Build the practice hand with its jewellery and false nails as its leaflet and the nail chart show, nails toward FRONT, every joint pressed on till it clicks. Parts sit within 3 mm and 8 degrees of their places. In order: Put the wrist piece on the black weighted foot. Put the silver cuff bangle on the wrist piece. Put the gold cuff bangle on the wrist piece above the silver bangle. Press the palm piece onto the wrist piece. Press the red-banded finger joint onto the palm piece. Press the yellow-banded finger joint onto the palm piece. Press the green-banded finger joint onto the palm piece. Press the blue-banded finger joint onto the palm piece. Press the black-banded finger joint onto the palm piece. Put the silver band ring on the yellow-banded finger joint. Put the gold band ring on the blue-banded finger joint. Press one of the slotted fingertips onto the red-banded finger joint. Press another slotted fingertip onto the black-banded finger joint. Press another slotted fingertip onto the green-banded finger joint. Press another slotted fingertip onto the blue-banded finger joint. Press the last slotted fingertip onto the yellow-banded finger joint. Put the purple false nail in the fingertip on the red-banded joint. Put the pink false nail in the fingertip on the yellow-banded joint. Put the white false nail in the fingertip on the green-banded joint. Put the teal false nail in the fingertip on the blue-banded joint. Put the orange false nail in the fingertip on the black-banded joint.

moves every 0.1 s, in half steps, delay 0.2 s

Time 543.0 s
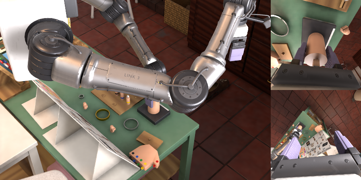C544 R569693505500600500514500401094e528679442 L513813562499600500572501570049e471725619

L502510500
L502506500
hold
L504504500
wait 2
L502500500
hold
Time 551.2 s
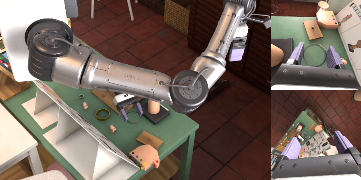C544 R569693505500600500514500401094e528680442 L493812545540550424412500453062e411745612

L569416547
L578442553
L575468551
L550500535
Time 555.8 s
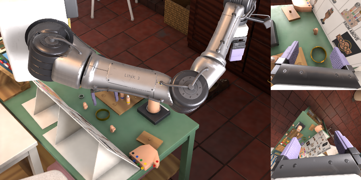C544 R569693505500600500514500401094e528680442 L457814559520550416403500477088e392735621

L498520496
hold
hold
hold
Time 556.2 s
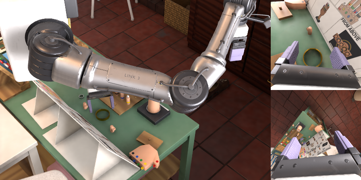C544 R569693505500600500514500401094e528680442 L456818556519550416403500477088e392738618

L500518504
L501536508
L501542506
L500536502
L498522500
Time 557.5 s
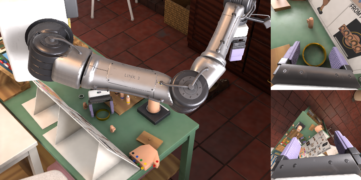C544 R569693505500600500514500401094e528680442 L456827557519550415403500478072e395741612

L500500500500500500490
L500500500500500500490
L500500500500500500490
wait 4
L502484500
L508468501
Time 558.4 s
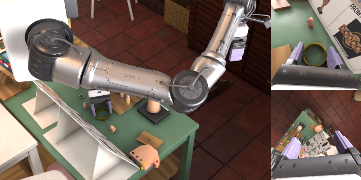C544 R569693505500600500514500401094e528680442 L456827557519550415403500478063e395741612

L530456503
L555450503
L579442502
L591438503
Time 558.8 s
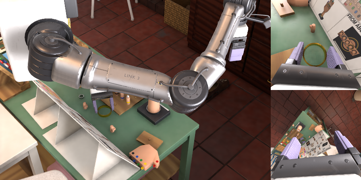C544 R569693505500600500514500401094e528680442 L462818558519550416403500477063e396739618

L595436505e559494530
L597436504
L597436504
L597438504
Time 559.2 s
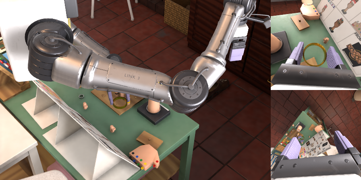C544 R569693505500600500514500401094e528679442 L481805559519550416403500478063e408738624

L597444504
L599450504
L595462503
L583478504
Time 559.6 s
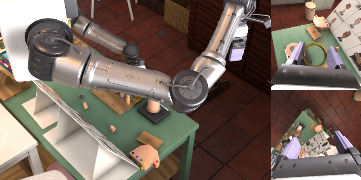C544 R569693505500600500514500401094e528679442 L502793560519550415402500478063e422738625

L551502503
L520520502
L502520500
hold
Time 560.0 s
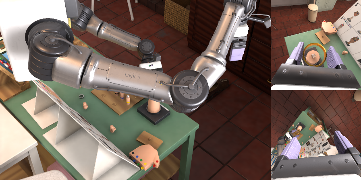C544 R570693505500600500514500401094e528679442 L514792561519550415402500478063e432739622

hold
hold
L498520500
L498538500
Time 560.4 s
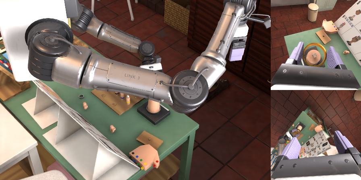C544 R569693505500600500514500401094e528679442 L514793561519550415403500478063e432740622

L498554498
L498560500
L500564500
L500562500
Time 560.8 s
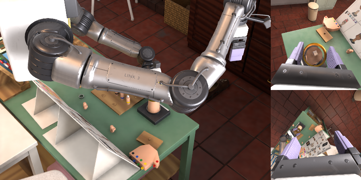C544 R569693505500600500514500401094e528679442 L514803561519549415403500478063e434743616

L500552500
L498544500
L498532500
L500524500
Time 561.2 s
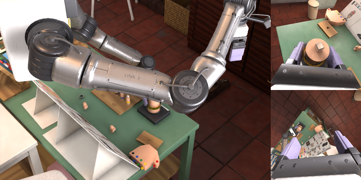C544 R569693505500600500514500401094e528679442 L513815561519550415403500478063e438745609

hold
hold
L500500500
hold
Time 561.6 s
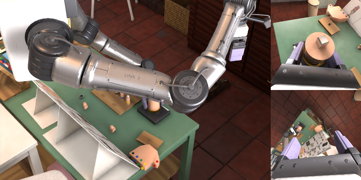C544 R569693505500600500514500401094e528679442 L513818561519550415403500478063e439746607

L500500500500500500517
hold
hold
hold
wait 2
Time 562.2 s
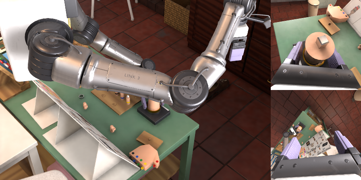C544 R569693505500600500514500401094e528679442 L513818561519550415403500478078e439746607

hold
hold
L499480510
L498458516500502500514
L495434511504508500500
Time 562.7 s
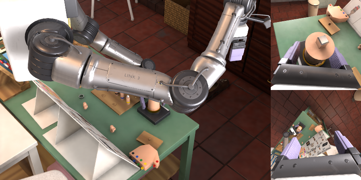C544 R569693505500600500514500401094e528679442 L513817561519550415403500478080e438745608

L493422489508520501500
L489428467514536501500e525472546
L488446455518550500500
L485474449522558500500
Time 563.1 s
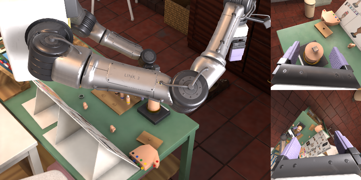C544 R569693505500600500514500401094e528680442 L512802560507555417400501492092e438741618

L485500447524562498500
L485514445525564493500
L487514447523564490500
L487514449523564488500
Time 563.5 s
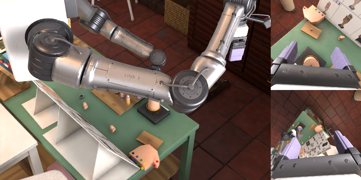C544 R569693505500600500514500401094e528680442 L509800549475569432406500535094e452738615

L489516451521564486500
L491516449518564482500
L491518451516562480500
L491518451516562478500
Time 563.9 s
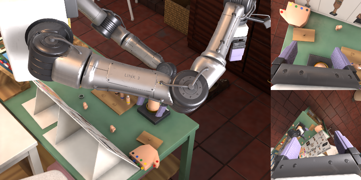C544 R569693505500600500514500401094e528679442 L506803538457581460433501574094e466737603

L491518451512562479500
L495516448510564477500
L495518448506564475500e533488443
L495516446503562474500
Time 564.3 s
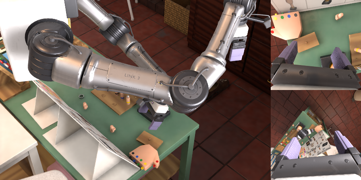C544 R569693505500600500514500401094e528679442 L505807527459591488473500596094e474736590

L497516448499562474500
L496516444498562476500
L498516444494562477500
L498516442491562475500
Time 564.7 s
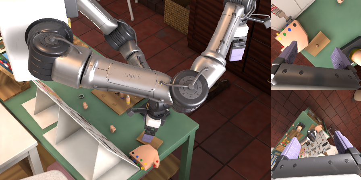C544 R569693505500600500514500401094e528679442 L504811515475597505520500598094e478734579

L498518444490562477500
L496516444486558481500
L497516450486550483500e505496473
L497524470491532489500
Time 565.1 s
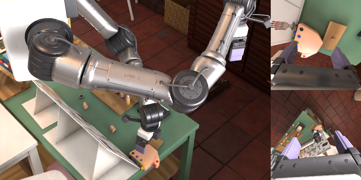C544 R569693505500600500514500401094e528679442 L504814503494600504561501579094e479734571

L499528486495516494500
L500520496
hold
hold
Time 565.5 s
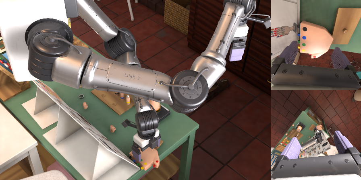C544 R569693505500600500514500401094e528679442 L503819498500600500573500568094e478734567

hold
L496506500504500496500
L494510501507502491500
L494516501507502491500
L498518500
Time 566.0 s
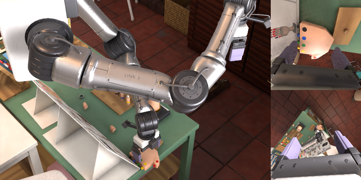C544 R570693505500600500514500401094e528679442 L503820499502600502573497568094e478734566

L500516500502500498500
L502514502
L502508504
L505502506
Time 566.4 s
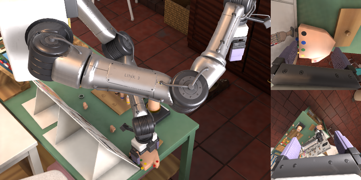C544 R569693505500600500514500401094e528679442 L503823499505600505573493568094e476735563

L504502504496500502500
L502506502495500507500
L500508502493500509500
L500508500493500507500
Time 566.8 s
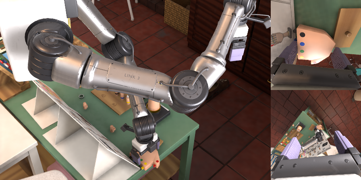C544 R569693505500600500514500401094e528679442 L503824499504600503573495568094e476735564

hold
hold
hold
L500500500500500500460
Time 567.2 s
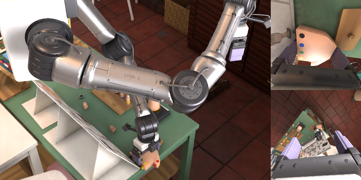C544 R569693505500600500514500401094e528679442 L503826499500600499573501568094e476736564

L500500500500500500460
L500500500500500500460
hold
L500500500500500500490
L500500500500500500490
L500500500500500500490
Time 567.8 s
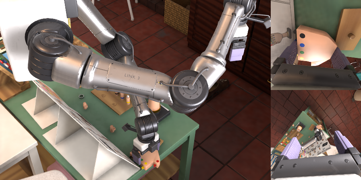C544 R569693505500600500514500401094e528679442 L503826500500600499574501568091e476736564

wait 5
L500486500
L498472502
L494458521
L484452544500500502500
L473460577e510490600
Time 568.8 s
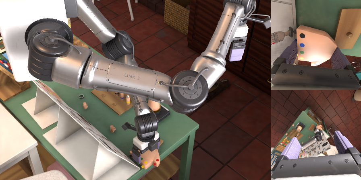C544 R569693505500600500514500401094e528679442 L503822500500600499574501568091e477735569

L465472598e501488612
L459488611502498500500e487490616
L459498613
L459506611
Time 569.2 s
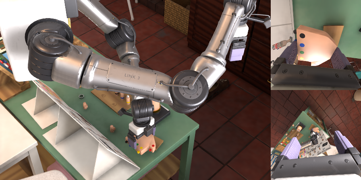C544 R569693505500600500514500401094e528679442 L497814517500600499573501568091e477733592

L460512604
L463528594
L469540575
L482542544e482502518
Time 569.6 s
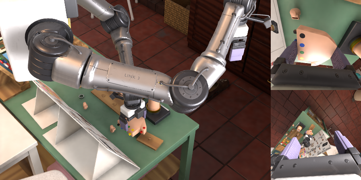C544 R569693505500600500514500401094e528680442 L488816540500600500573500568091e469731612

L496534517e496504496
L502520502
hold
L498500502
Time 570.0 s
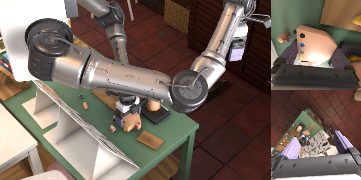C544 R569693505500600500514500401094e528679442 L485824548500600500573500568091e467732613

hold
hold
L500502498
L500506498
L500508498
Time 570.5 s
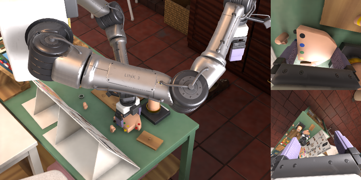C544 R569693505500600500514500401094e528679442 L485824548500600500573500568091e466732613

L500506500
hold
L500504502500498500514
hold
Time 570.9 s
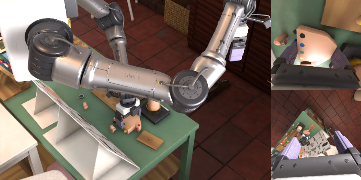C544 R569693505500600500514500401094e528679442 L485826547500600499573501568091e466732613

hold
hold
hold
hold
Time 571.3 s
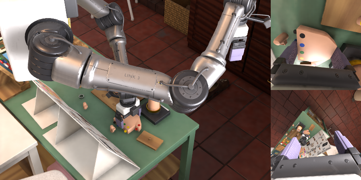C544 R569693505500600500514500401094e528679442 L485826548500600499572501569094e466732613

hold
L500478498502506500496
L498458496502514500500
L491462493500534500500
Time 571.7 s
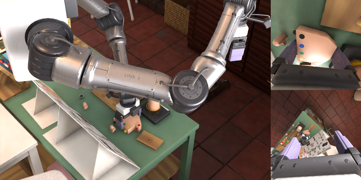C544 R569693505500600500514500401094e528679442 L485825547500600500573500568094e466732613

L485478487500554502506
L480488482500566502500e535482488
L482490482500568500500e537480484
L480492484500570500500e534482483
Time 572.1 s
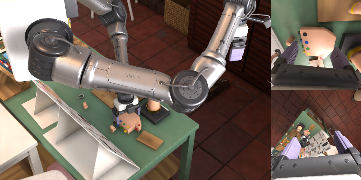C544 R569693505500600500514500401094e528679442 L482819545499600500592500539090e472728614

L480494484500570500500e534484481
L480496480500570500500e534486475
L482496482500568500500e533484473
L482498482500568502500
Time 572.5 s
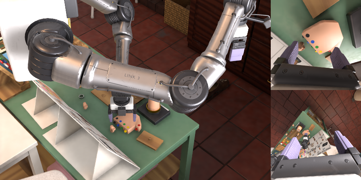C544 R569693505500600500514500401094e528680442 L477817541500600500599500488090e479725609

L480498484500568502500e520494476
L482500484500564500500e508502481
L483506488500556500500e499508486
L489516491500538500500e487516491
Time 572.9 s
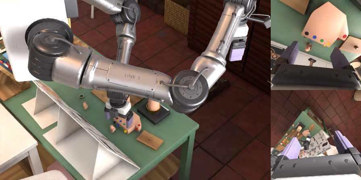C544 R569693505500600500514500401094e528680442 L473817538500600500581500442090e483723604

L493524495500520500500e483518494
L496518498500508500500
hold
hold
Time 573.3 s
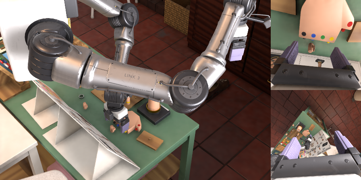C544 R569693505500600500514500401094e528679442 L471821537500600501569500427090e481726602

hold
L500516500
L498534500498498502500
L496538498
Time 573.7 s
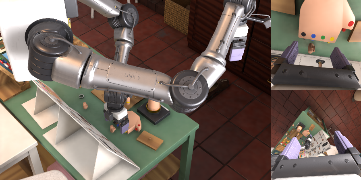C544 R569693505500600500514500401094e528679442 L472822537500600501569500427090e481726602

L498532500
L500518500
hold
hold
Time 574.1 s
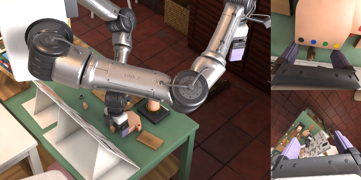C544 R569693505500600500514500401094e528679442 L471828537499600500569501428090e479729599

L500500500500500500497
L500500500500500500496
L500500500500500500509
L500500500500500500497
L500500500500500500497
hold
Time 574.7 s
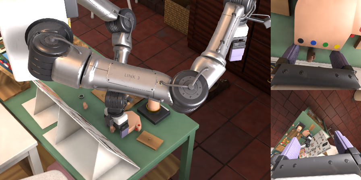C544 R569693505500600500514500401094e528679442 L471828537499600500569500428086e479729599

hold
L500500500500500500497
L500500500500500500497
hold
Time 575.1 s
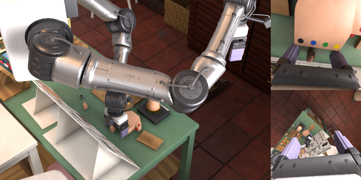C544 R569693505500600500514500401094e528679442 L471828537499600500569500428083e478729599

L500500500500500500497
hold
L500500500500500500497
hold
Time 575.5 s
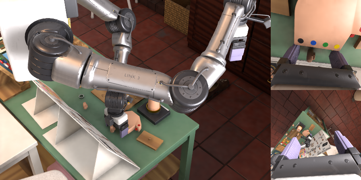C544 R569693505500600500514500401094e528679442 L471828537499600500569500428080e478729599

L500500500500500500497
hold
L500500500500500500497
hold
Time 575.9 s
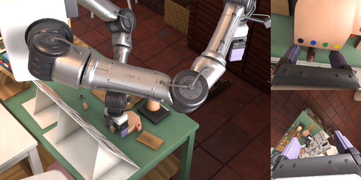C544 R569693505500600500514500401094e528679442 L471828537499600500569500428078e478729599

hold
hold
hold
hold
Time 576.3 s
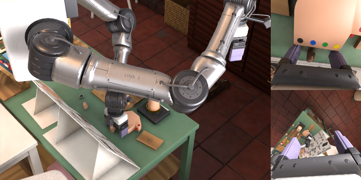C544 R569693505500600500514500401094e528679442 L471828537499600500569500428079e478729599

hold
L500500500500500500496
L500500500500500500509
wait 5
L502484502
L506466503
L511458507
L511460511
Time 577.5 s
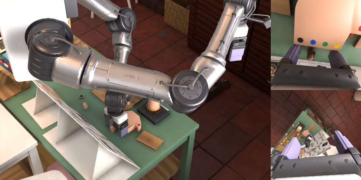C544 R569693505500600500514500401094e528679442 L472825537499600500569500428079e480728601

L511462511
L513462513
L516464515
L518468516
